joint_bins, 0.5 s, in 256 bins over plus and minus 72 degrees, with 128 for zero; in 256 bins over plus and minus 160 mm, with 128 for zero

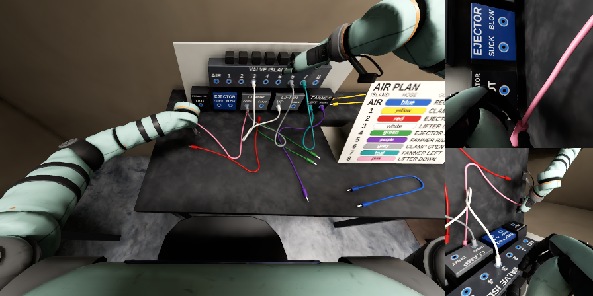R joints 77 80 -52 115 -111 63 109, 535 -216 301, 74 -18 -65, 1 97 -25, 12, tips 14 22 90, 14 57 91, 5 36 62. L joints 57 37 -59 96 41 -92 54, 583 150 53, 29 52 -81, -88 48 -1, 3, tips 15 -27 90, 16 -48 91, 6 -37 53. Torso joints 276. Base. Head 0 52. Camera 115 -1 540, 54 0 -84, 0 -100 0

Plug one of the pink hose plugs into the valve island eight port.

128 128 128 128 128 128 128 40 128 128 128 128 128 128 128 128 128 129 138 133 135 139 106 133 0 129 125 127 128 131 126 128 128 128 128 128 128 128 128 128
